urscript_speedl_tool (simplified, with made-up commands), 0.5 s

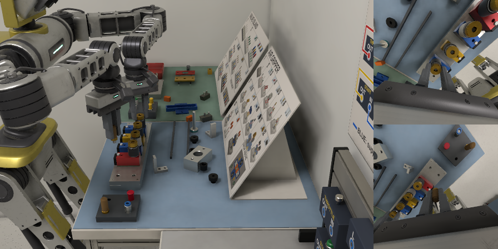R -203 529 987, 0 100 0, -59 0 -81, 15. L -157 576 1184, 0 100 0, -91 0 -42, 25. Base. Camera 676, -1 46 89, 100 3 0

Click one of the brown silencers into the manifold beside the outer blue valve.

right: speedl(in_tool([0.000, 0.000, 0.000, 0.00, 0.00, 0.00]), a=5)
right: rq_move(254)
left: speedl(in_tool([0.000, 0.000, 0.000, 0.00, 0.00, 0.04]), a=5)
left: rq_move(170)
set_base([0.000, 0.000, 0.000])
